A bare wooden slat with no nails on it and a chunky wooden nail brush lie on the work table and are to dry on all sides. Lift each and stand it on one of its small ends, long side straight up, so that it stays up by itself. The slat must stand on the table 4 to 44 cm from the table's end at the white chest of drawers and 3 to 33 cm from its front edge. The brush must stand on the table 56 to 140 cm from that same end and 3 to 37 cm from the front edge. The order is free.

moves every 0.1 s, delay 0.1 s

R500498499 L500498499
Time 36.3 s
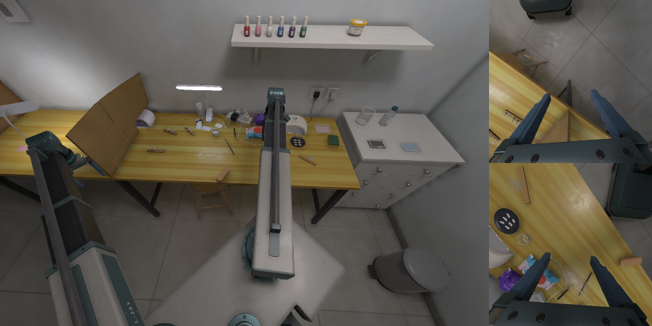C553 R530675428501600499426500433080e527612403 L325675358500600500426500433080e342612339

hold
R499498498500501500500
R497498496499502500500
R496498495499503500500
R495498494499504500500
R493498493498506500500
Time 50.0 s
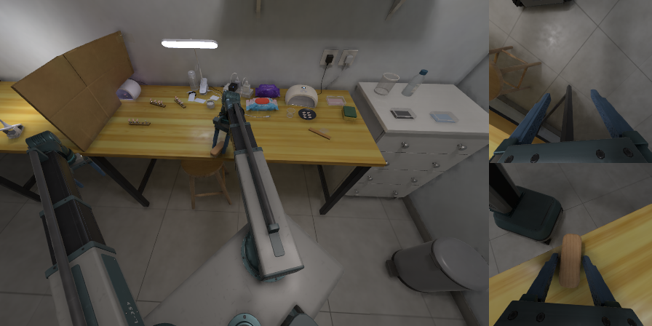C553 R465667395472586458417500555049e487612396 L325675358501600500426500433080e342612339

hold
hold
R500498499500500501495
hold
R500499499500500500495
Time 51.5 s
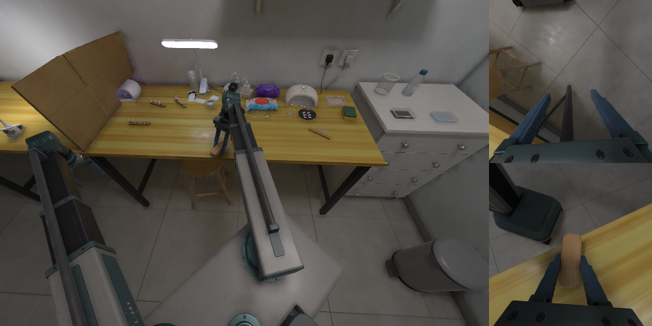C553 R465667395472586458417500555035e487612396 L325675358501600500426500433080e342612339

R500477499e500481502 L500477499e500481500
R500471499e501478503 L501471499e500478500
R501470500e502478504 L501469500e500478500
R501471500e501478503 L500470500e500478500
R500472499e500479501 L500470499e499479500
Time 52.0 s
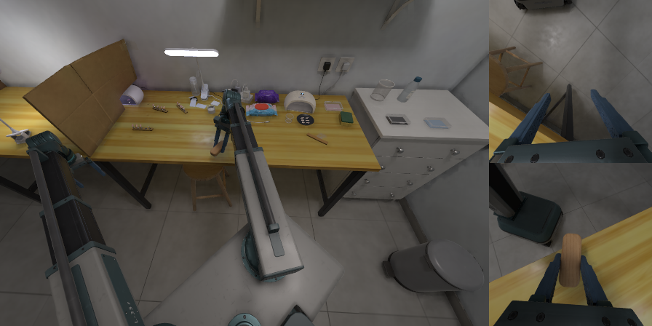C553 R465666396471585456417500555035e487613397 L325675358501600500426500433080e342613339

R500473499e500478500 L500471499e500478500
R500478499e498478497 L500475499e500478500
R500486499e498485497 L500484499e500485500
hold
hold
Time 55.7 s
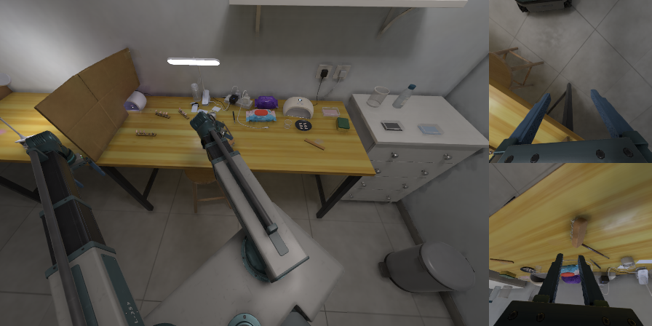C553 R476661415534579551417500555029e468612361 L325675358501600500426500433080e342612339

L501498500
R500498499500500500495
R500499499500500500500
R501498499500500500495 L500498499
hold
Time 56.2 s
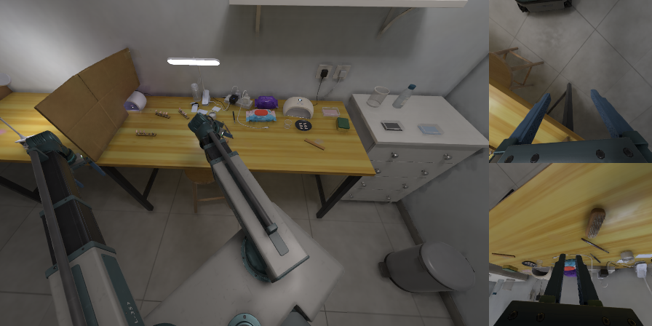C553 R477660416536576554417500555014e467612359 L325675358501600500426500433080e342612339

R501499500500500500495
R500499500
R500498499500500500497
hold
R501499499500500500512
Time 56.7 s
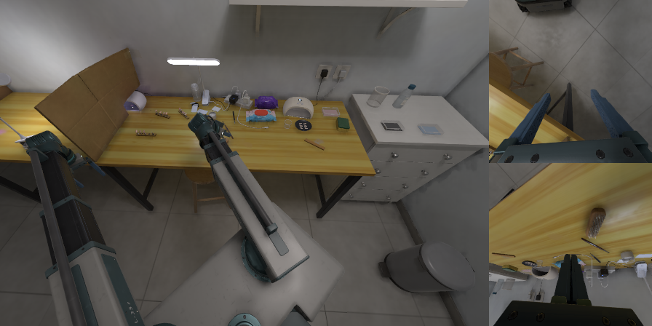C553 R477659416536576554417500555001e467612359 L325675358501600500426500433080e342612339

hold
R500500500500500501513
R500501500499500501500
R500503501497500502511
R499505502496500503500
R499506503495500503503
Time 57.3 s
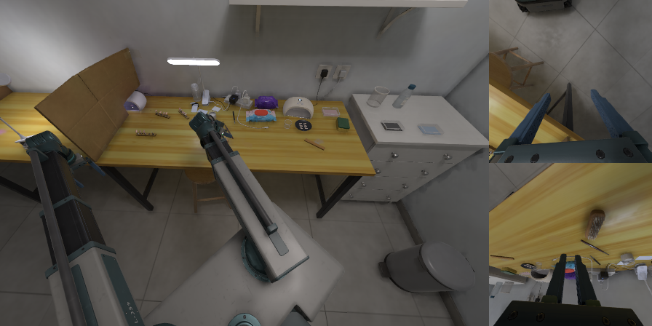C553 R477661416534579551417500555016e467612361 L325675358501600500426500433080e342612339

R499507503494500504500
R498509503493500505503
R497509502492500505500
R497510503492500506505
R497510503491499506500
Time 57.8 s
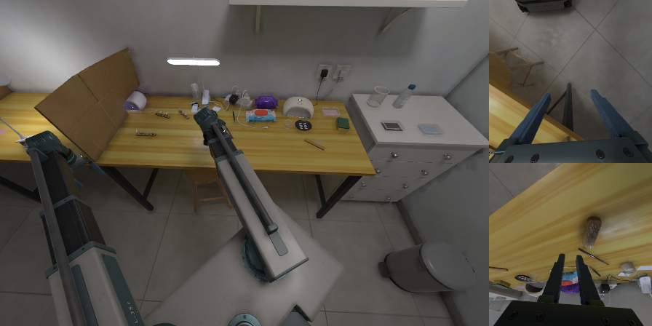C553 R475667418526588539417500555027e469612370 L325675358501600500426500433080e342612339

R496510503490499506504
R495509503489500507500
R495509502489500508505
R495507501488500508500
R494506501488500508505
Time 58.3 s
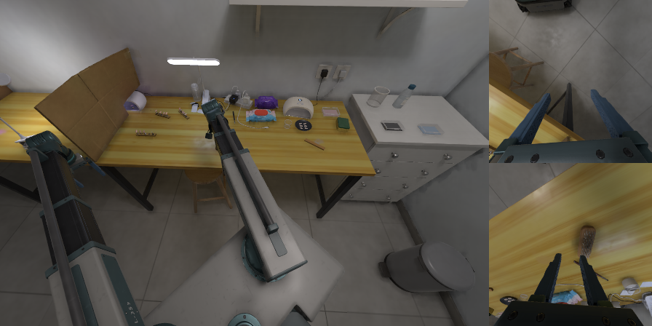C553 R472673420513597520416500555036e473612383 L325675358501600500426500433080e342612339

R493504502488500508500
R493502501488500508504
R494501501487499508500
R494499501487499508505
R494497501488500508500
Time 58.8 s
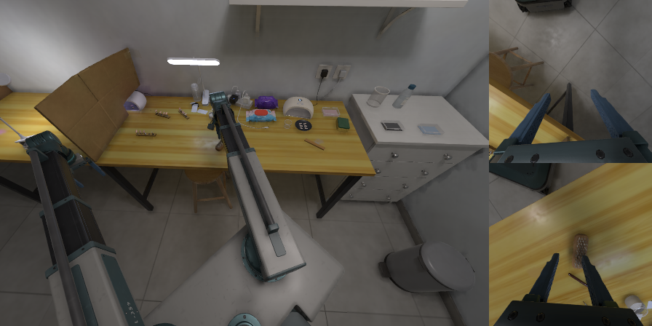C553 R469675421498600496416500554050e477612398 L325675358501600500426500433080e342612339

R494495501489500508504
R494494501489500507500
R494493501489500507503
R495491501489500507500
R496491501490500506503
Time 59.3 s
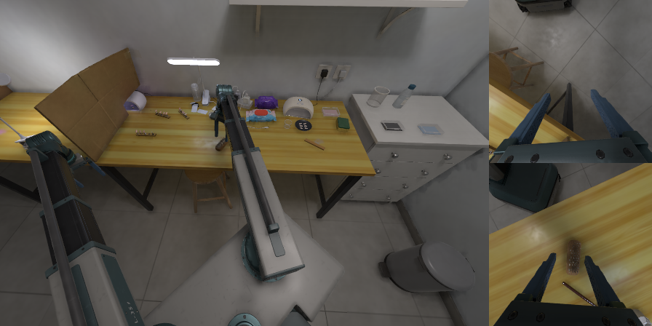C553 R466673422485596477416500554057e480612409 L325675358501600500426500433080e342612339

R496491501492500506500
R497491501492500506500
R498491501493499505500
R498491502494499504504
R498492501495500503500
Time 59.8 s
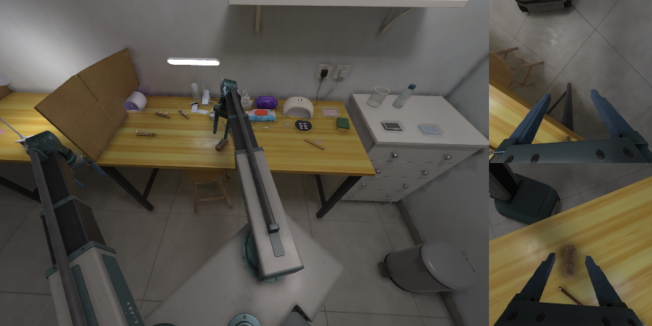C553 R464669423476590463415499553064e483612420 L325675358501600500426500433080e342612339

R499493501496500502500
R499494500497500502500
R499496500498500501500
R500497499
hold
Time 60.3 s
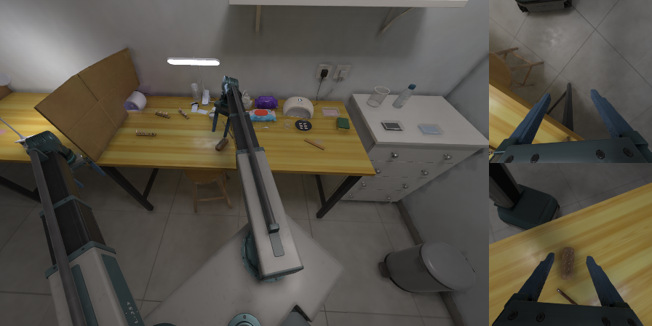C553 R463667424473586457415500553064e484612425 L325675358501600500426500433080e342612339

hold
R501498500500500500497
R502498500500500500494
R503498501
R504498501
R504498501500499500500
R503498500
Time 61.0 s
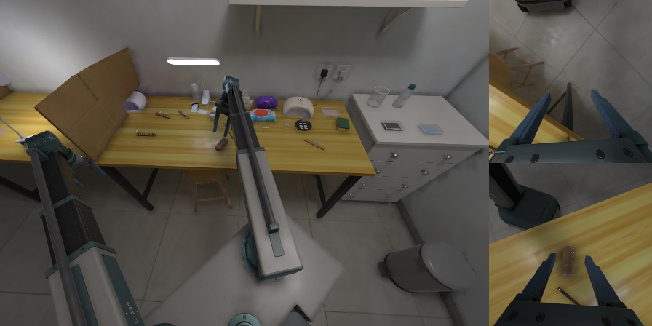C553 R464667424473586457415500553058e485612426 L325675358501600500426500433080e342612339

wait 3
R500498499500500500497
R500498499500500500497
R500499499 L500499499
hold
R501499500501500500497 L500499499
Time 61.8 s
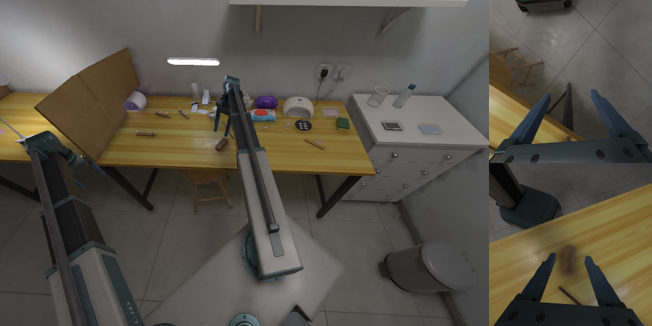C553 R465667425474586457415500553056e485612426 L325675358501600500426500433080e342612339

R501500499 L500499499
R500500499 L500500499
R500500499 L500501499
R500500499 L501501499
R500500499 L501501499
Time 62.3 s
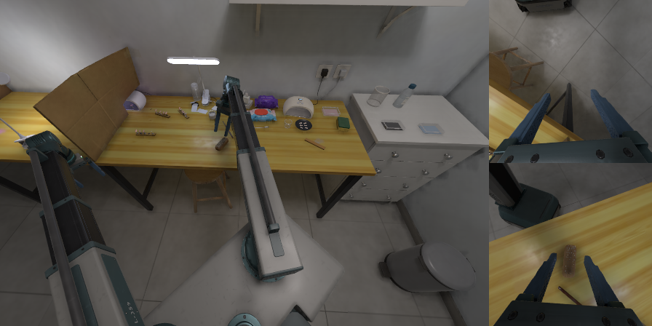C553 R465667425474586457415500553055e485612426 L325675358501600500426500433080e342612339

R500500499 L500501499
R500501499500500500500 L500501499
R501501499 L500502499
R501502499 L500502500
R500502500 L500502500
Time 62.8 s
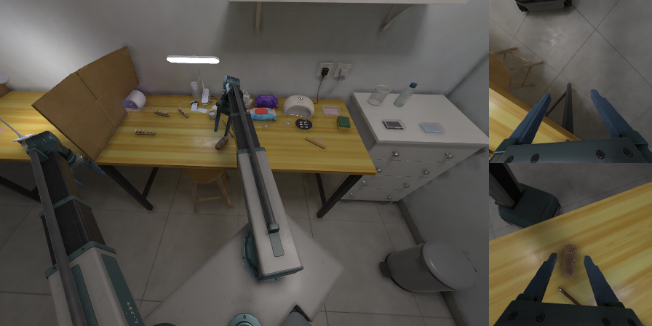C553 R465667425474586457415500553055e485612426 L325675358501600500426500433080e342612339

R500502499 L501502499
R500502499 L501502499
R500502499 L500502499
R500502499 L500503499
R500503499 L500503499
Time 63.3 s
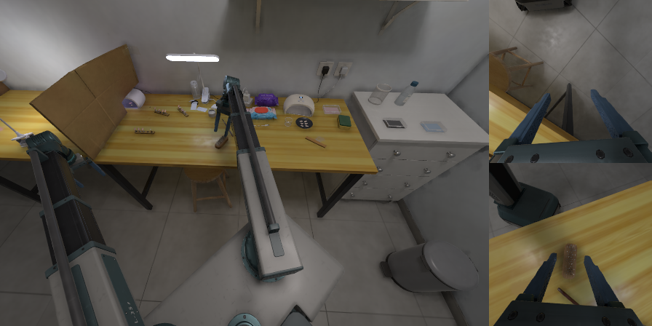C553 R465667425474586457415500553055e485612426 L325675358501600500426500433080e342612339

R501503499 L500503499
R500503499 L500503499
R500503499 L500503499
R500503499 L500503499
R501503500 L500503499
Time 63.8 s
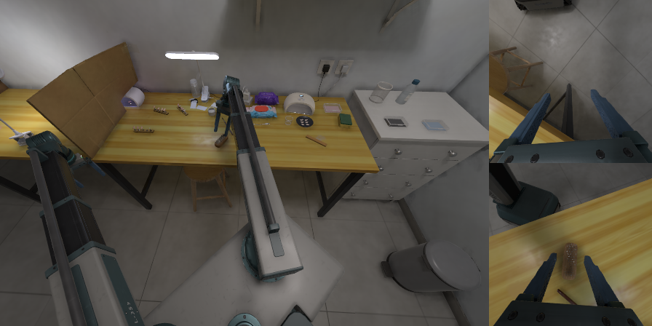C553 R465667425474586457415500553055e485612426 L325675358501600500426500433080e342612339

R501503500 L500504499
R500503499 L500504500
R500503499 L500504500
R500503499 L501503499
R500504499 L501504499
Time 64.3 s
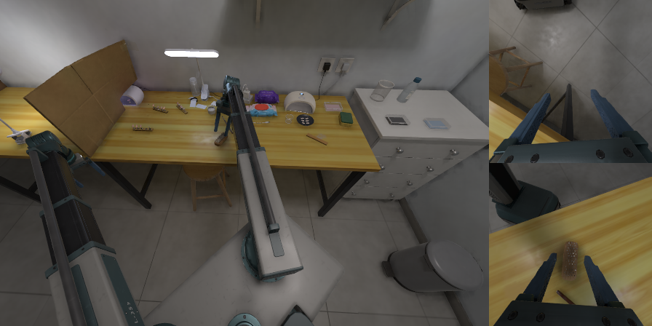C553 R465667425473586457415500553055e486612426 L325675358501600500426500433080e341612339

R500504499 L500504499
R500503499 L500504499
R500503499 L500503499
R500503499 L500503499
R500503499 L500503499
